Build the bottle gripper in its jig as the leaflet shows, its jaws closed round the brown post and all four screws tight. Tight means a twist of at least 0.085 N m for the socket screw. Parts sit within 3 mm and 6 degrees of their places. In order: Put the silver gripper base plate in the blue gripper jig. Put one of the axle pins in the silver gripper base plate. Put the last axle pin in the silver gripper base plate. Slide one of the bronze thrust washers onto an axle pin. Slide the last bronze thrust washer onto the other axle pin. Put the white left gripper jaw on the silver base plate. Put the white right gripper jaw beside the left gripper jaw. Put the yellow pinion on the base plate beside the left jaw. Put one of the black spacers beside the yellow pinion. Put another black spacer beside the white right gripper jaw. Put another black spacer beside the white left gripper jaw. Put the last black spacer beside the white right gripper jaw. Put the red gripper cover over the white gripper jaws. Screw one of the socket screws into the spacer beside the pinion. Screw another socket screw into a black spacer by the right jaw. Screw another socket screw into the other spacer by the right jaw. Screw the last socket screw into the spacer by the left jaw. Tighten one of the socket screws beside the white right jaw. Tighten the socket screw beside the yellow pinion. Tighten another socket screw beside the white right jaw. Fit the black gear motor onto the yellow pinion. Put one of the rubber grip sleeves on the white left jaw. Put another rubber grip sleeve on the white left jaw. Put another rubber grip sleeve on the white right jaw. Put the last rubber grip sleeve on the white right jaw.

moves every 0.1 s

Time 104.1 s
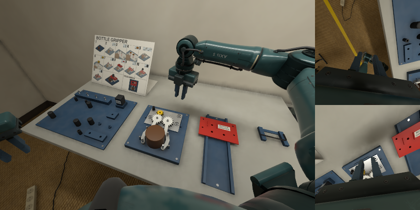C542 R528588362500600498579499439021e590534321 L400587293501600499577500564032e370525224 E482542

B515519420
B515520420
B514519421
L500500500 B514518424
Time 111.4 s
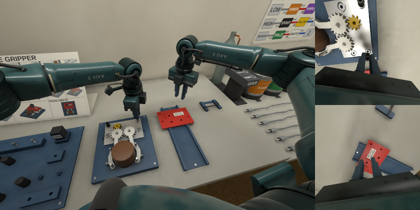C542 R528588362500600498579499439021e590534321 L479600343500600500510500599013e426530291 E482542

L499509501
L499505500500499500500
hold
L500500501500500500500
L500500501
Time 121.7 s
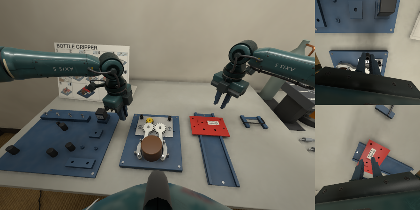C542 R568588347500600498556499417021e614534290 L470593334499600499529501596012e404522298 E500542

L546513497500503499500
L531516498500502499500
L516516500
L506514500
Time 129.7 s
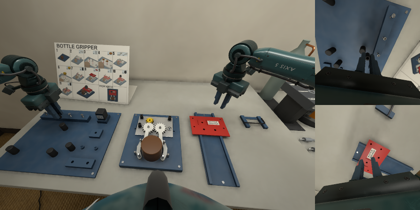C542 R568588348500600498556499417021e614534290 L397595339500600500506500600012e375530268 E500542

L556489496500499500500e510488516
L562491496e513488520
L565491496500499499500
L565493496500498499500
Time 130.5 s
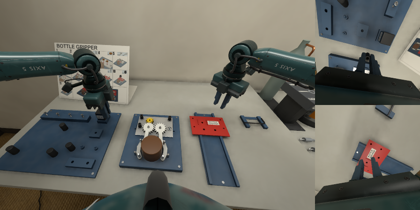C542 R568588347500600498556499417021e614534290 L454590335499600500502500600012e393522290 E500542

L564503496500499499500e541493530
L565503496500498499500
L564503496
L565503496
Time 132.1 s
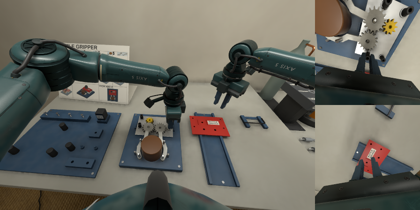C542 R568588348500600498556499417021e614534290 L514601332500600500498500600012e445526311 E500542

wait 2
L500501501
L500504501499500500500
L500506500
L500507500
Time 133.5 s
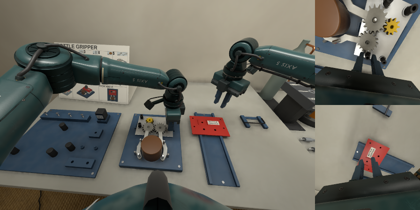C542 R567587347500600498549499413021e614533290 L514603332500600499498501600022e445528311 E500542

R489517488500525500500 L496482501500498500500
R486530484500532500540 L491476501500494500500
R486534485500533500540 L479475504500488500500
R489531487500529500540 L465479506500483500500
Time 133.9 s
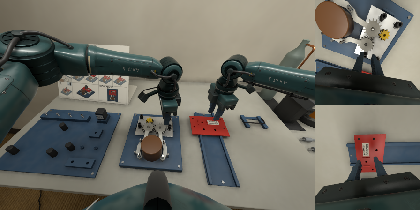C542 R562599340500600498507498400041e615538289 L507593333500600499485501599022e440523310 E500542

R492524492500521500540 L452484508500479500500
R496516496500512500540 L445489509500477500500
R499508499500505500540 L441492510500476500500e453490485
R500504500500501500540 L439492510500476500500
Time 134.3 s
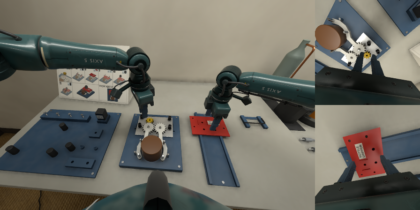C542 R560605339500600498491498400077e615541289 L484589337501600500452500588022e420518305 E500542

R500501500500500500537 L439493510499476500500
L439495510499477501500
R500500500 L438495511500476501500
L440495511500476501500
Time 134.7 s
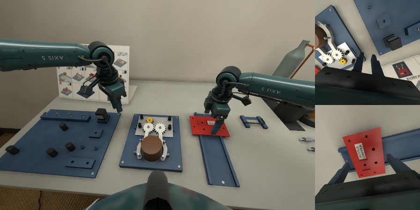C542 R560605339500600498491498400109e614541289 L461587340501600500428501569022e402518296 E500542

L439497510500476501500e470500476
L439498510500477500500e473500476
L439498511500477500500
L441500510500477501500
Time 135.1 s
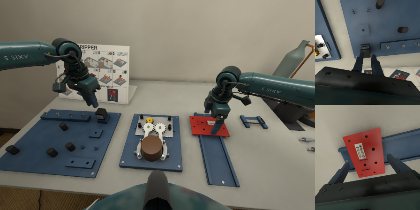C542 R560605339500600498491498400110e615541289 L431586345501600500407501536022e390519285 E500542

L447502509500477501500
L456504507500479500500
L470505505500484500500
L484504503500490501500
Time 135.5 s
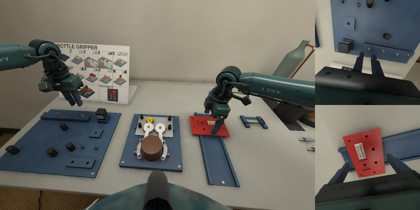C542 R560605339500600498491498400110e615541289 L416587348501600500401501511022e384522280 E500542

L494502501
hold
L500500500500500500500
hold
R500501500
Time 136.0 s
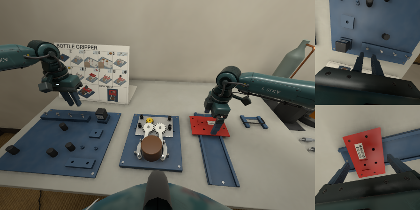C542 R560605339500600498491498400110e614541289 L414587348500600499400500507022e384522280 E500542

R500504500
R500508500
R500512501
R500514501
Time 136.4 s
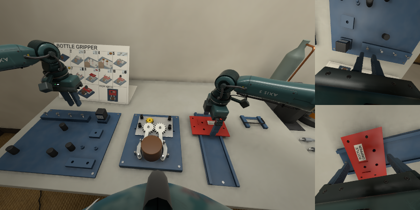C542 R560609339500600498491498400110e614542290 L414587348500600499400500507022e384522280 E500542

R500511500500500501500
R500507500
hold
hold
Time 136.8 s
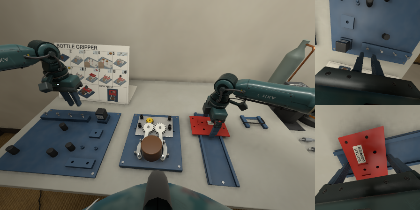C542 R560611339500600498491498400110e614544290 L414587348500600499400500507022e384522280 E500542

R500500500501500500470
hold
R500500500500500500500
R500500500
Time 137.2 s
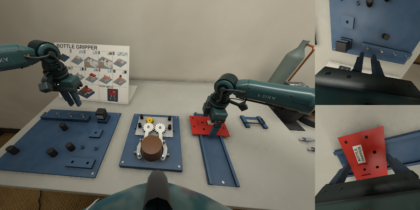C542 R560611339500600499491499400104e614544289 L414587348500600499400500507022e384522280 E500542

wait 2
R500495500
R499489500e500491501
R495481500e498489503 Le501498501
R487474499
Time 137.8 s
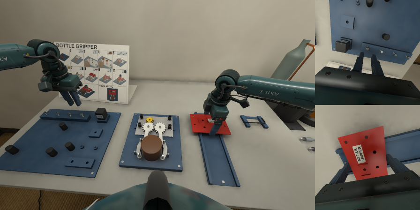C542 R560608339499600499491499400104e614540290 L414587348500600499400500507022e384521280 E500542

R472473498
R457478497
R445481498
R440483497
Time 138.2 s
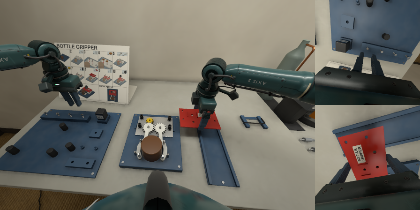C542 R543597338500600499491499400104e605538298 L414588348500600499400500507022e384522280 E500542

R437485497
R436486497
R437490497e449492521
R441494497
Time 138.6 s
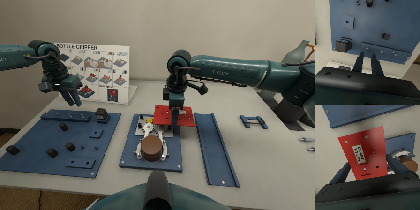C542 R515592337500600498491498400104e584535308 L414588348500600499400500507022e384522280 E500542

R453502498
R467511499
R483515500
R494515500
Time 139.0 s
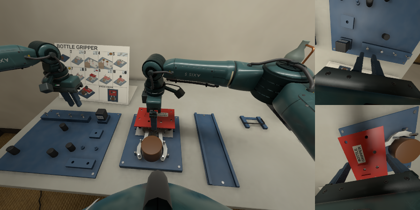C542 R500595336500600498491498400104e570537312 L414588348500600499400500507022e384522280 E500542

R499510500
R500505500
R500502500
hold
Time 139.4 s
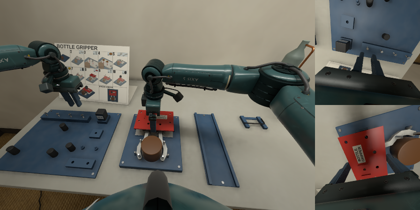C542 R500598336500600499491499400104e570538312 L414588348500600499400500507022e384522280 E500542

hold
hold
R500502500
R500505500
R500507500
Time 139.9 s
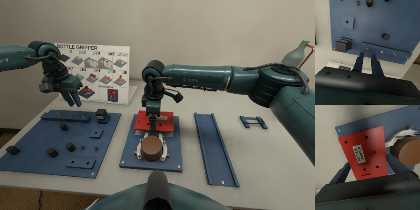C542 R500600336500600499491499400104e570539312 L414588348500600499400500507022e384522280 E500542

R500508500
R500506500
R500504500
hold
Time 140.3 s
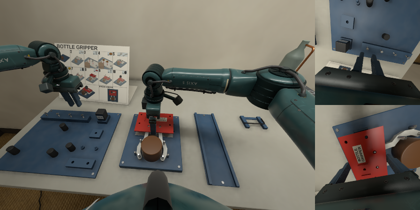C542 R500602336500600499491499400104e570540312 L414588348500600499400500507022e384522280 E500542

hold
hold
R500501500500500500510 L500496500500499500500
R500500500 L500493500500497500500
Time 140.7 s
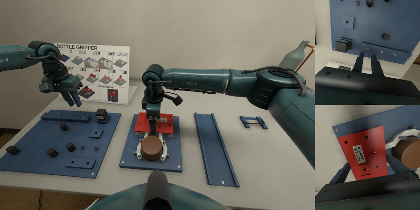C542 R500602336500600499491499400105e570541312 L414588348500600499400500507022e384522280 E500542

R500496500 L500495500500487500500
R501490500 L500501500500476500500
R507482499 L500513500500463500500
R514477498 L500523500500454500500
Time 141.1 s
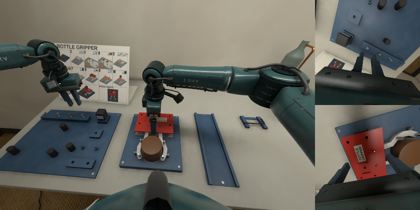C542 R500600336500600499491499400110e571538312 L414587348500600500402500481022e384522280 E500542

R528478495 L500527500500452500500
R543483492 L501525500500455500500e503503504
R555487490 L501520500500467500500
R560490490 L500513501500481500500
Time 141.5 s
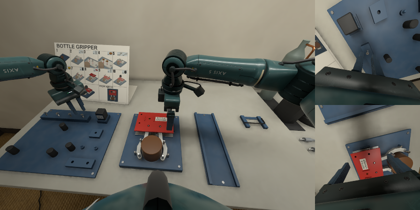C542 R517590333499600499491499400110e587534307 L414598348500600499438500422022e385523282 E500542

R563492490500501500500e555493471 L499508500500491500500
R564494489e551495467 L500504500
R564495488
R564496488499500499500 L500501500
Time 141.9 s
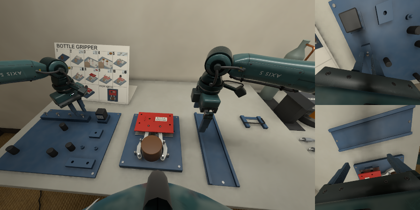C542 R545587329498600499490499400110e611533293 L414601348500600499445500417022e385524282 E500542

R563498489
R563500490499501499500
R556502490
R548504492
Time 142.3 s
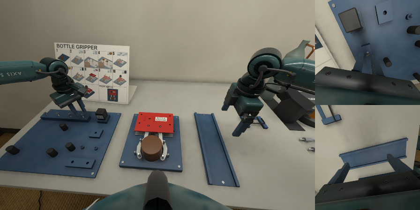C542 R571586324499600499489498401110e626535274 L414601348500600499444500417022e385524282 E500542

R532504495
R517504497
R507502499
R502501500
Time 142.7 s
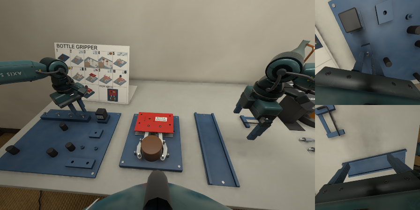C542 R580588322499600498490498401110e630536267 L414601348500600499444500417022e385524282 E500542

hold
hold
L500503500
L500506500
L500506500
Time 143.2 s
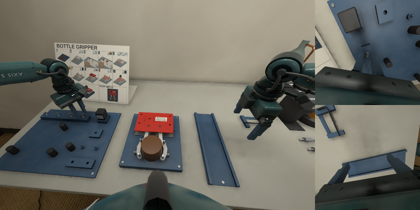C542 R580588322499600498489498401110e630536267 L414602348500600499444500417022e385524282 E500542

L500505500
hold
hold
L500500500500500500478
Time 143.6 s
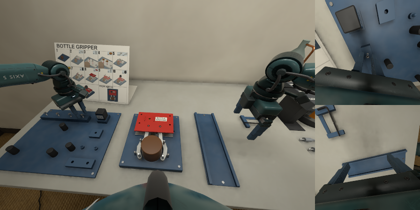C542 R580588322499600498489498401110e630536267 L414603348500600499444500417022e386525282 E500542

hold
hold
hold
hold
hold
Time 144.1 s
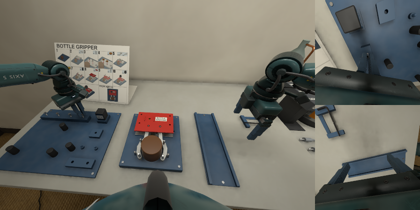C542 R580588322499600498489498401110e630536267 L414603348500600499444500417008e385525282 E500542

L500496500
L500489500
L500478500
L503469500500499500500
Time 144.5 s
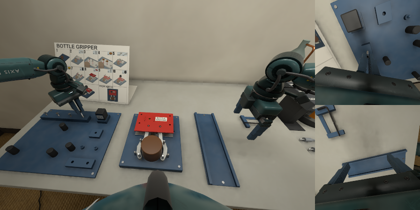C542 R580588322499600498489498401110e630536267 L414598348500600500444500417008e385523282 E500542

L516466499500493500500
L533468499500487500500
L547476498500484501500
L555484498500484500500e524483519
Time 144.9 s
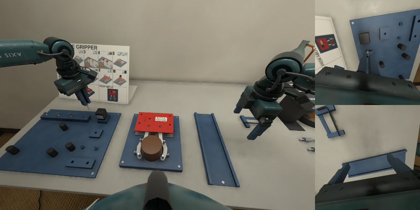C542 R580588322499600498489498401110e630536267 L426585348500600500458500409008e389517284 E500542

L560491498500484500500
L563496498500483500500
L565498498500483499500
L564499498500484499500
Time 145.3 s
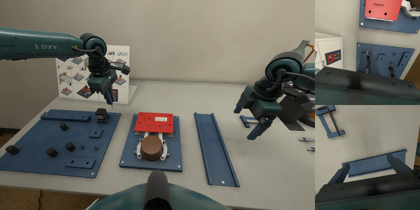C542 R580588322499600498489498401110e630536267 L456583347500600500485500401008e403512294 E500542

L563499499500484499500
L560501498500484500500e545493519
L548506498500486500500e538496514
L535510499500489499500
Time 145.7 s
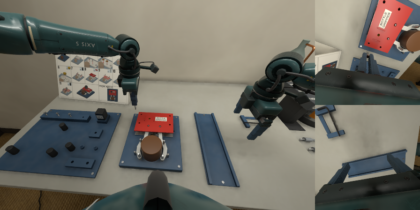C542 R580588322499600498489498401110e630536267 L479584346499600499507500400008e421509302 E500542

L520513500500493499500
L508513500
L501509500
L499505500
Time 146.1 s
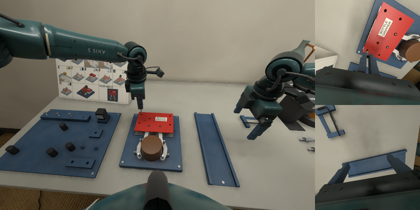C542 R580588322499600498489498401110e630536267 L483588347500600500511500401008e425511304 E500542

hold
L500501500
hold
hold
L499502500
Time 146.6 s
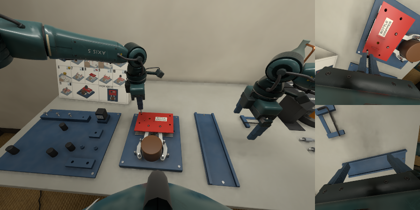C542 R580588322499600498489498401110e630536267 L483589346500600500511500401008e425512304 E500542

L499505500
L500508501
L500509501
L500507500
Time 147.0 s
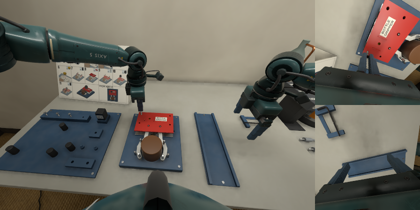C542 R580588322499600498489498401110e630536267 L483592347500600499511499401008e425513305 E500542

L500505500
L500502500
hold
hold
L500503500
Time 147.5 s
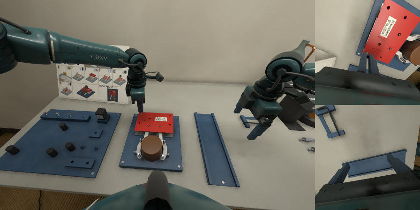C542 R580588322499600498489498401110e630536267 L483593347500600500511500401008e425514305 E500542

L500506500
L500510500
L500511500
L500509500
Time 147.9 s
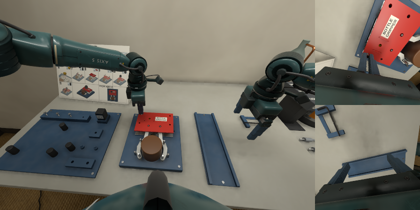C542 R580588322499600498489498401110e630536267 L483596347500600499511499401008e426516306 E500542

L500505500500504500500
L500502500500524500500
L500500500500545500500
L500500500500556500500
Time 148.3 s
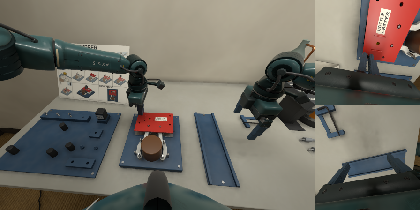C542 R580588322499600498489498401110e630536267 L483598347500600500477500403008e425518306 E500542

L500500500500558500500
L500500501500559500500
L500500501500558500500
L500500501500557500500e497504500
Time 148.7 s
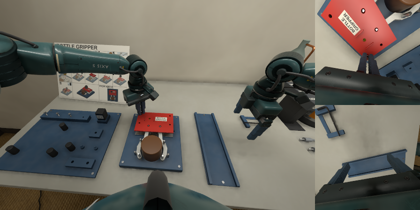C542 R580588322499600498489498401110e630536267 L483598347500600500411500454008e423522307 E500542

L500500501500558500500
L500500501500558500500
L500500501500558500500
L500500501500559500500
